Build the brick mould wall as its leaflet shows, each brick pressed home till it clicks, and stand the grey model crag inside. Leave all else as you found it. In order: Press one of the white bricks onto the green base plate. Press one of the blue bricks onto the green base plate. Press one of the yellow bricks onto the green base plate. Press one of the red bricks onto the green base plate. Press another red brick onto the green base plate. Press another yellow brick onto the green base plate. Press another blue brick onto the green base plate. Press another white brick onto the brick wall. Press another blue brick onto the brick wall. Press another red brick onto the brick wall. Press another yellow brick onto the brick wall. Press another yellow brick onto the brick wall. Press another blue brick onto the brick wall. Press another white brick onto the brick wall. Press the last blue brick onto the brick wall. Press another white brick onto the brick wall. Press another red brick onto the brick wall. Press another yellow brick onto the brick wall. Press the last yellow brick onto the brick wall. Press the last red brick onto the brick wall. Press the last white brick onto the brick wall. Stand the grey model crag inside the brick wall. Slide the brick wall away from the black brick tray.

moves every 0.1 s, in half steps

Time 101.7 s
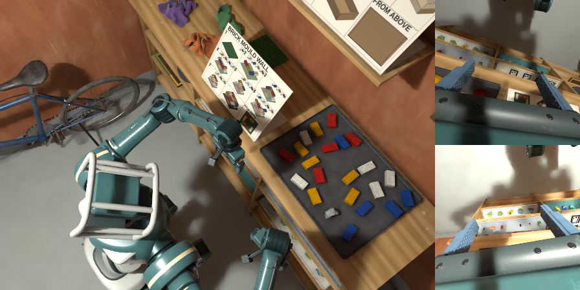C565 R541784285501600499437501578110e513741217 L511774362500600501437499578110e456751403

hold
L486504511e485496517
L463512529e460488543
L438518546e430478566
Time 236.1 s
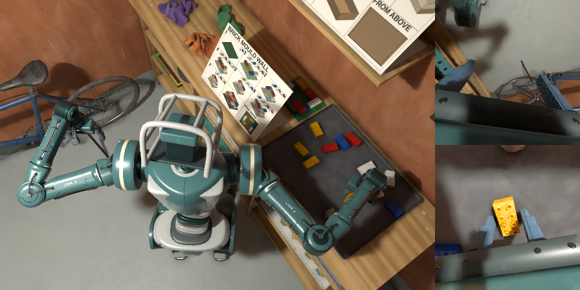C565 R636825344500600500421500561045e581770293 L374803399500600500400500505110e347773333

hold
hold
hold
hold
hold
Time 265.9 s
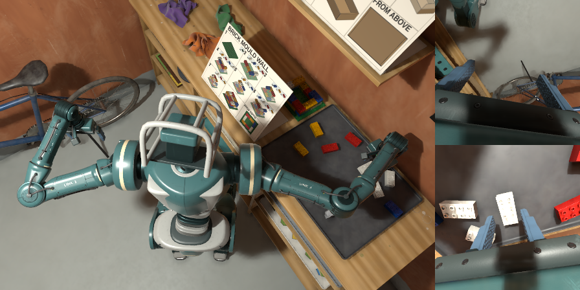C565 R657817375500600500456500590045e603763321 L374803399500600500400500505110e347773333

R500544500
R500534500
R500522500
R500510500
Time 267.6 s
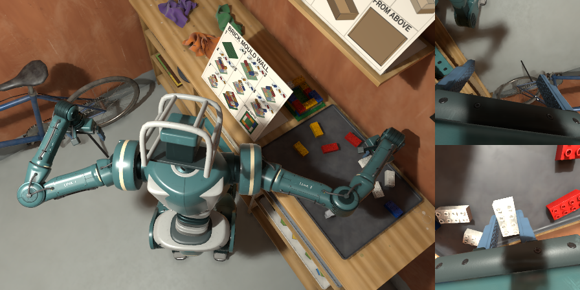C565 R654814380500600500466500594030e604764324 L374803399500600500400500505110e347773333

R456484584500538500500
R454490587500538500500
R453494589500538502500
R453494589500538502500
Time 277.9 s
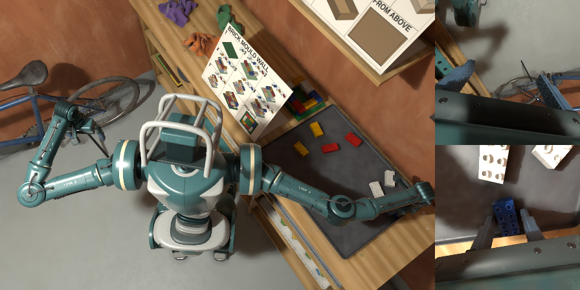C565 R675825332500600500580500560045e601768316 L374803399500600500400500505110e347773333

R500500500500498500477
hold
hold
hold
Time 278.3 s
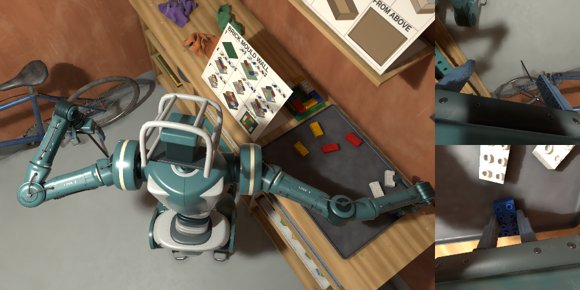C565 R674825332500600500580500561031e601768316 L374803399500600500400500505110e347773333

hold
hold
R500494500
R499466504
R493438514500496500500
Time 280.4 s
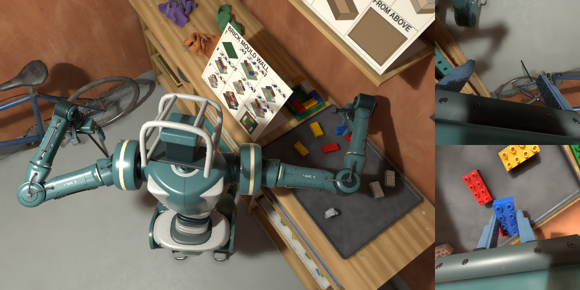C565 R632809413500600500493500600030e610769340 L374802399500600500400500505110e347773333

R449494600500466500500
R449496598500466500500
R447494601500464500500
R449494600502464500500
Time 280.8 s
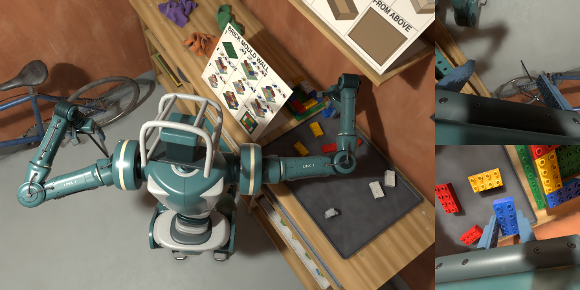C565 R621807434500600499467500594030e612775360 L374803399500600500400500505110e347773333

R452498595502466500500
R455502589500470500500
R465512568500478500500
R476520544502486500500
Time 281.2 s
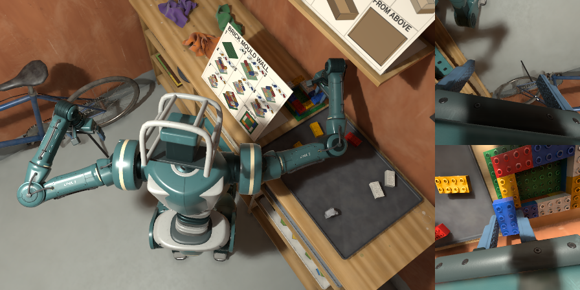C565 R613809450500600500450500586030e608779379 L374803399500600500400500505110e347773333

R490516520502494500500
R496508509
R499502504
hold
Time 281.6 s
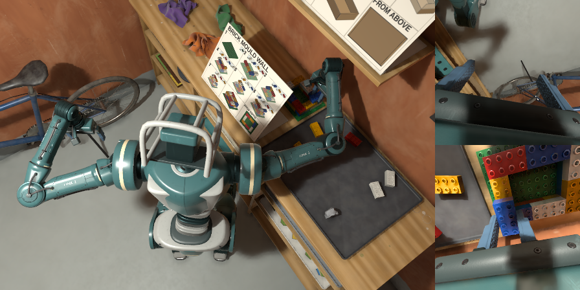C565 R612810452500600500448500586030e607780381 L374803399500600500400500505110e347773333

hold
hold
R502510500500498500500
R502518502500498498500
R502518502500498498500
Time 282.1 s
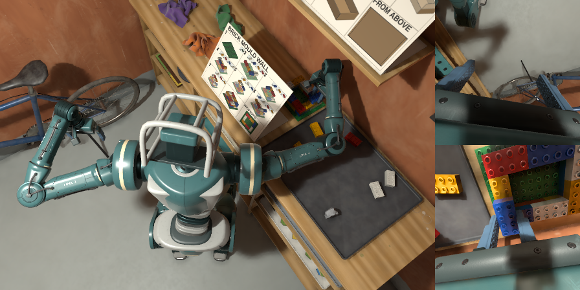C565 R612813453501600500448500585030e607780381 L374803399500600500400500505110e347773333

R500512500
hold
hold
R500504500
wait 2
R500514500
R500522500
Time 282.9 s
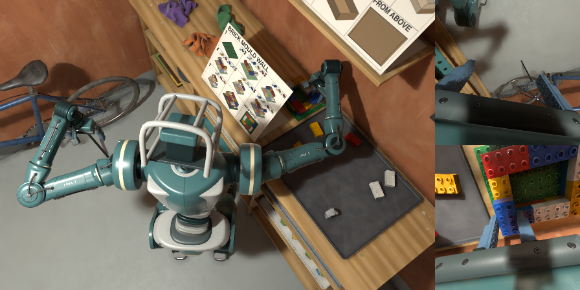C565 R612814453501600500447500585030e607781380 L373803399500600500400500505110e347773333

R500530500
R500536500
R500536498
R500528498
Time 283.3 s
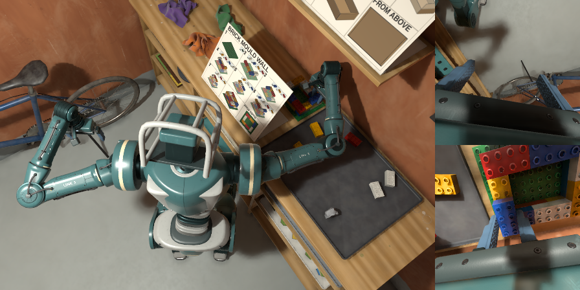C565 R612815453501600502447499585031e608781380 L373803398500600500400500505110e347773333

R500516500
R500504500
R500500500
hold
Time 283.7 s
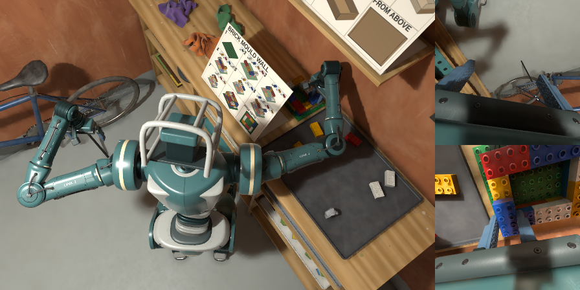C565 R612815453501600501447500585030e607781380 L374803399500600500400500505110e347773333

hold
R500500498498500500515
hold
hold
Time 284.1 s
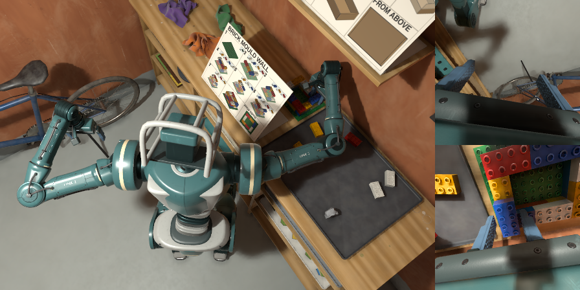C565 R612815452501600500447501585045e607781380 L374802399500600500400500505110e347773333

hold
R500496500
R502472498
R508448490500498500500
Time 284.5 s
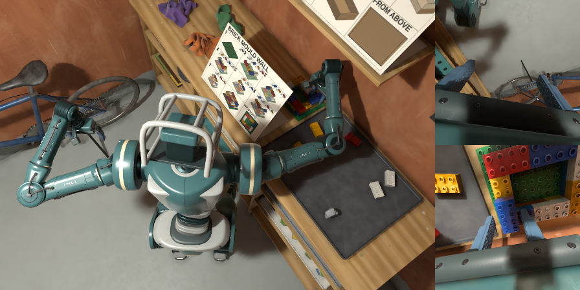C565 R612813452501600500447501585045e607781381 L374802399500600500400500505110e347773333

R527450464500490500500
R550468435500482500500
R560490416500478500500
R564504412500476500500
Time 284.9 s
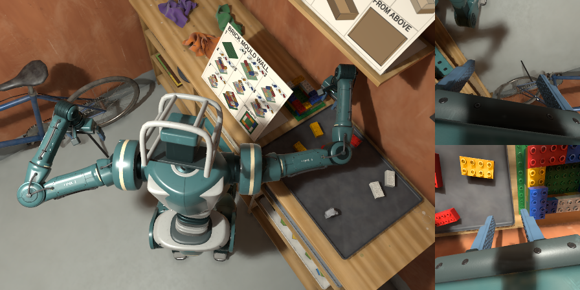C565 R623806438501600500436501577045e610777371 L374803399500600500400500505110e347773333

R567508409500476500500
R567506407500476500500
R567506407500476500500
R565506409500476500500e498480429
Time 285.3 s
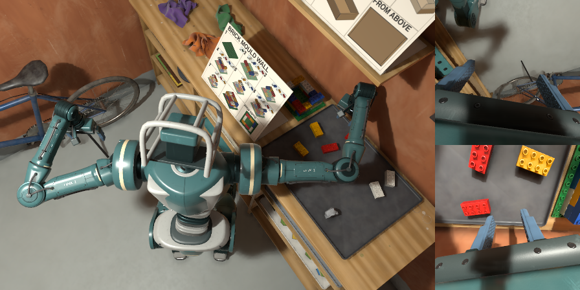C565 R637807419500600500423500564045e612772352 L374803399500600500400500505110e347773333

R566506411498476500500
R566506411500476498500
R567506409500476498500
R567504407500476498500
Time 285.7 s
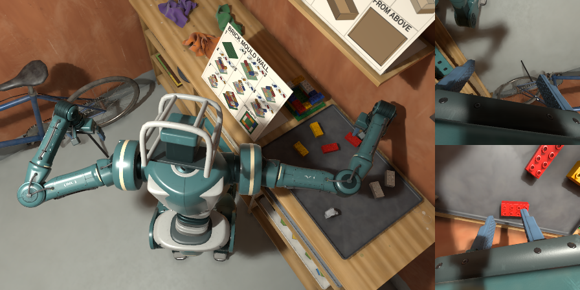C565 R651808399500600500413500550045e610768339 L374802399500600500400500505110e347773333

R567504409498476500500
R567504409498476500500
R567506409500476498500
R565506409500476498500
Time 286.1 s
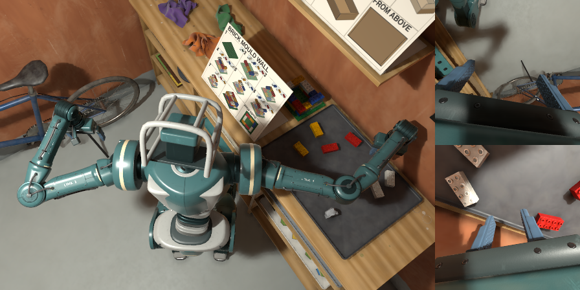C565 R665810380500600500406500534045e608766333 L374803399500600500400500505110e347773333

R566506411500476498500
R560508416498478498500
R550516433498484498500
R534522454498490498500
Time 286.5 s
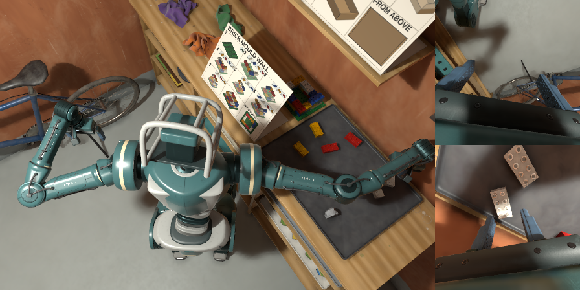C565 R676812364499600500402499521045e608766333 L374803399500600500400500505110e347773333

R518516476500494498500
R507504493
hold
hold
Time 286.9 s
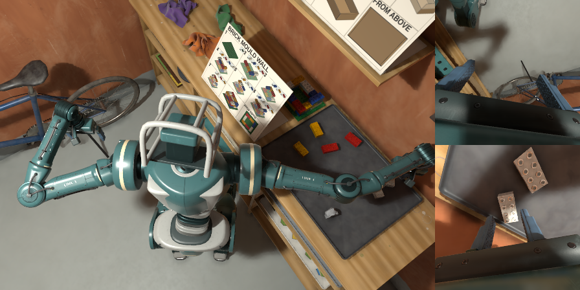C565 R678814362500600500402500519045e608767334 L374803399500600500400500505110e347773333

R499518504498504500500
R499536504500506500500
R499546504500504500500
R500544500
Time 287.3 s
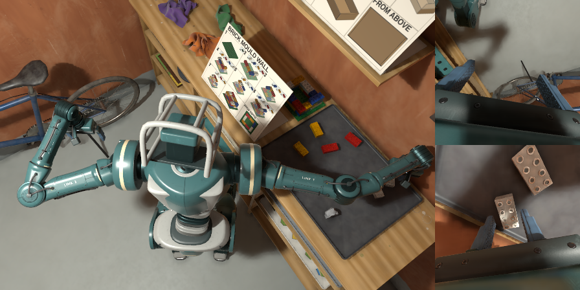C565 R678821363500600500402500522045e608768333 L374803399500600500400500505110e347773333

R500534500
R500520500
R500510500
hold
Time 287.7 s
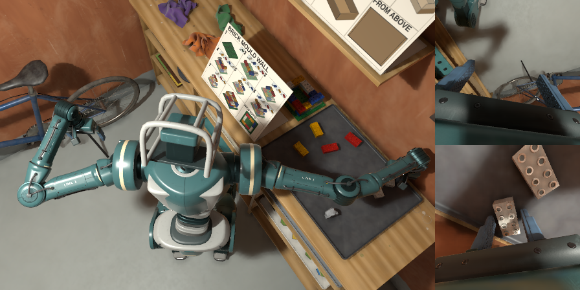C565 R678825363500600500402500522045e608769333 L374803399500600500400500505110e347773333

R500500500
R500498500500500500477
hold
R500500500
hold
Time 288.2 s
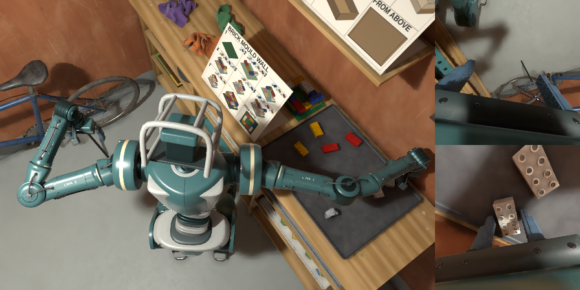C565 R678825363500600500402500522045e608769333 L374803399500600500400500505110e347773333

hold
hold
hold
hold
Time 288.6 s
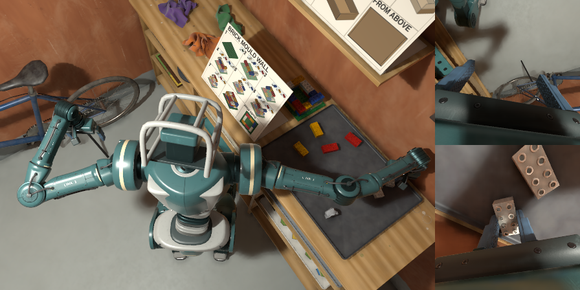C565 R678825363500600500402500522030e608769333 L374803399500600500400500505110e347773333

hold
hold
R496468503
R490440510500502500500
R470440531500508500500
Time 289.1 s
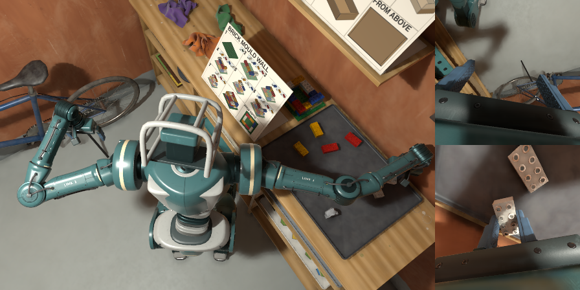C565 R676817365500600500403500523030e608768333 L374803399500600500400500505110e347773333

R448458554500516502500
R433474571500520502500
R427484574500522502500
R426488576502522502500
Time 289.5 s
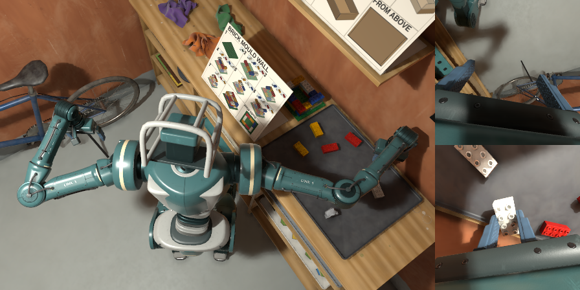C565 R662812379501600499407501537030e607765329 L374803399500600500400500505110e347773333

R427490574502522502500
R426490576501522504500
R424490577501522504500
R426490576500522502500
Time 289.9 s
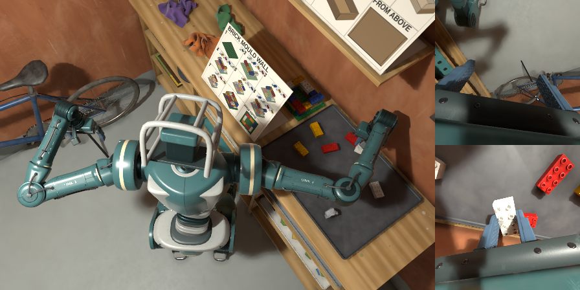C565 R647809395500600500414500552030e607765331 L374803399500600500400500505110e347773333

R426490576500522502500e513518534
R428490576500520502500
R428490576500520502500
R427490574500522500500
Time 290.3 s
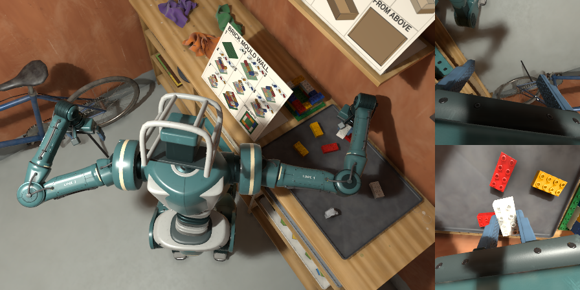C565 R631807411500600500423500564030e610769339 L374803399500600500400500505110e347773333

R428490576500522500500
R428490576500522502500
R427490574500522502500
R427490574500522502500
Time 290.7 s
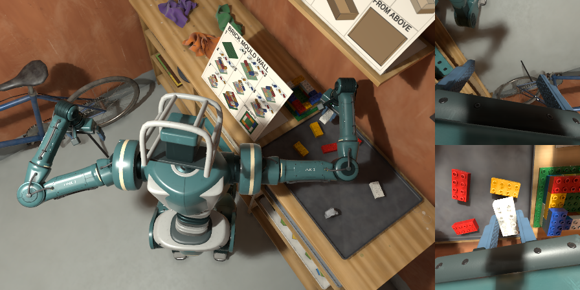C565 R616804427500600500435500576030e612773353 L374803399500600500400500505110e347773333

R426490576500522500500
R431492573500520500500
R436498566500518500500
R453508548500514502500
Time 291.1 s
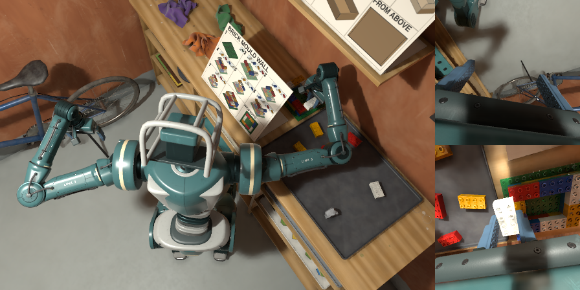C565 R601803441500600499446501584030e610777371 L374803399500600500400500505110e347773333

R470518531502508502500
R485516515
R493508507500500500500
hold
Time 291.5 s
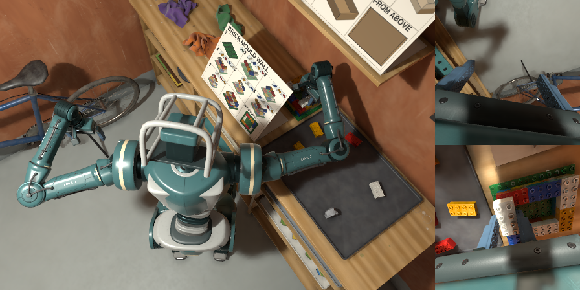C565 R599806445500600500448500586030e609779375 L374803399500600500400500505110e347773333

hold
hold
hold
R500510498497500496500
R499520496495500495500
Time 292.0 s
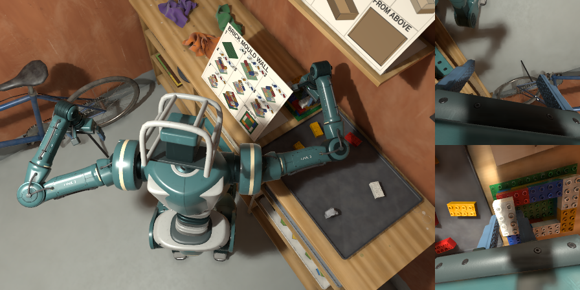C565 R599807444501600499448501586030e609779375 L374803399500600500400500505110e347773333

R500526498
R500526500
R500522500
R500516500
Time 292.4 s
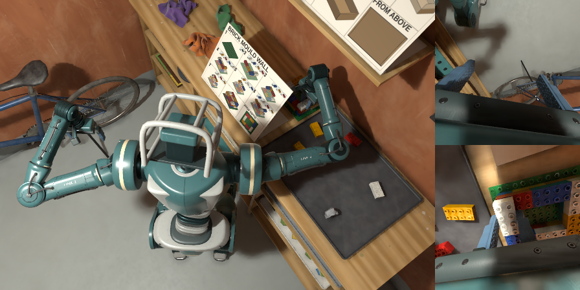C565 R598812444502600498448503585030e609780374 L374803399500600500400500505110e347773333

R502510500
R502508500
R500506500
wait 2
R500514500
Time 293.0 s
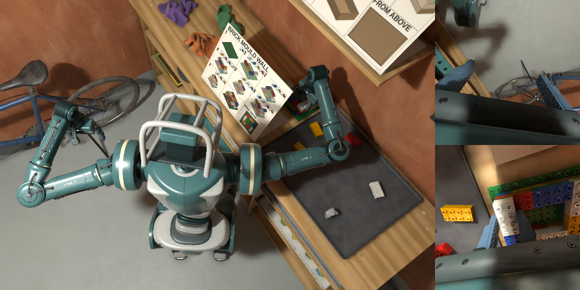C565 R599813444502600498448503585030e609780374 L374803399500600500400500505110e347773333

R500522500
R500530498
R500536498
hold
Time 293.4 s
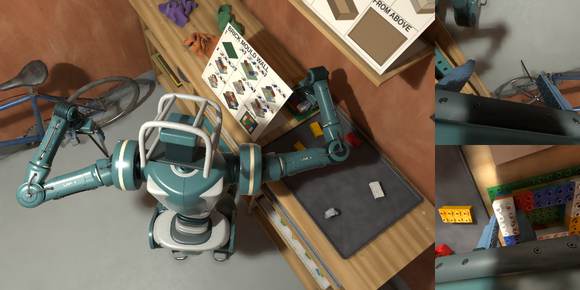C565 R599814444502600499448502585031e610780373 L373803398500600500400500505110e347772333

hold
R500514500
R500502500
R500500500
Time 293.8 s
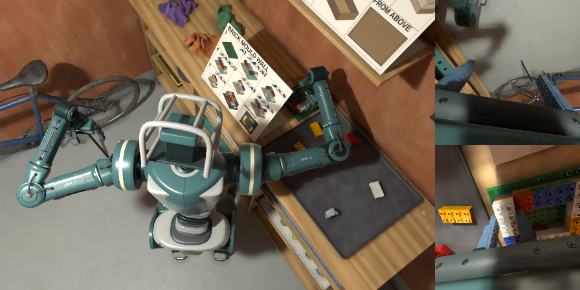C565 R599815444502600499448502585030e609780373 L374803399500600500400500505110e347773333

hold
hold
hold
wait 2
R500502498498500500515
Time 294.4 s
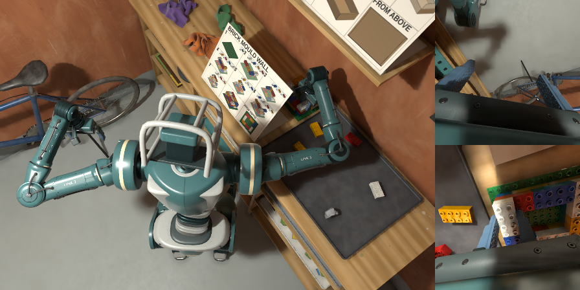C565 R599815444502600499448502585031e609780373 L374802399500600500400500505110e347773333

hold
hold
hold
R500494500
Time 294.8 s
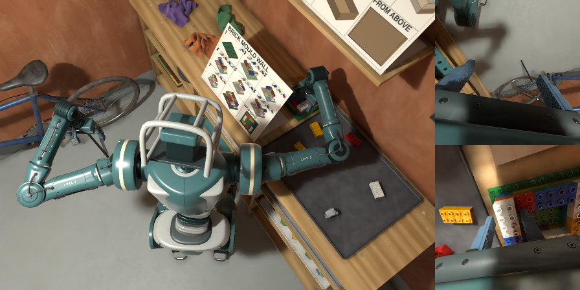C565 R599815444502600498448503585045e609780373 L374802399500600500400500505110e347773333

R504470499
R509446496500496500500
R527448480500474500500
R546466466502448500500
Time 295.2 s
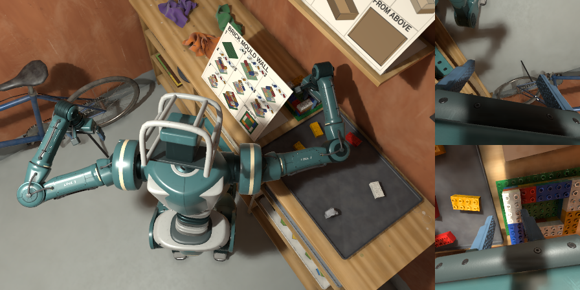C565 R602806441502600498438503578045e609779374 L373803399500600500400500505110e347773333

R560488455502436500500
R562502455500436500500
R562508455500436500500
R560510455500436500500
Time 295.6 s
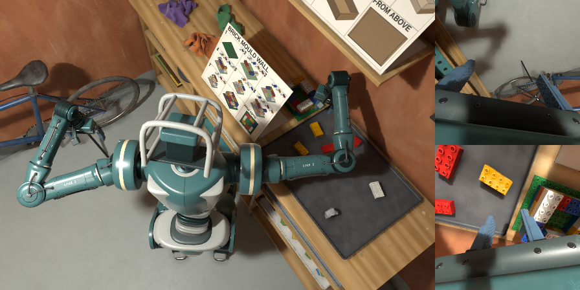C565 R616806432502600500409502541045e612775362 L374803399500600500400500505110e347773333

R560510455500436500500
R562508455500434500500
R560508455500434500500e499490457
R562508453500436500500e498492462
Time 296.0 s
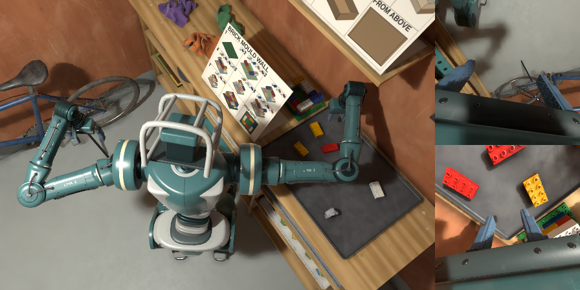C565 R628808422501600500400501494045e612772352 L374803399500600500400500505110e347773333

R560508455500436500500e497492466
R562508455500434498500
R562510455500434498500
R560512455500438498500
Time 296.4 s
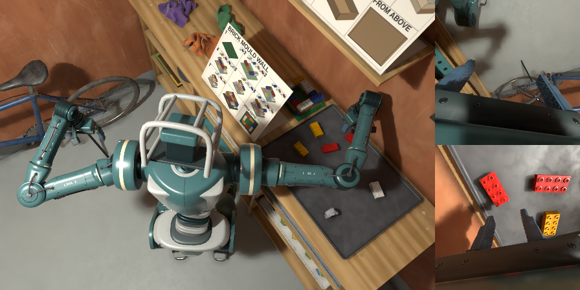C565 R642810412500600501414501449045e611770345 L374803399500600500400500505110e347773333

R551518461500452500500
R540524467498468500500
R521518483498484498500
R507506494500494498500
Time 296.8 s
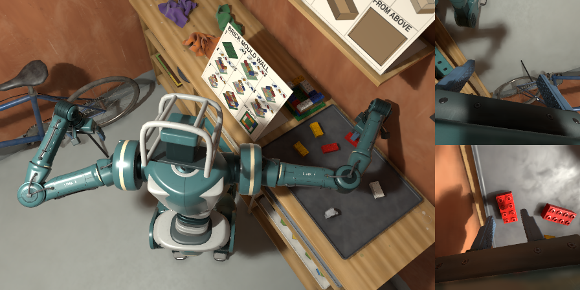C565 R648814407500600500426500433045e611769343 L374802399500600500400500505110e347773333

hold
hold
R500516500
R498532500
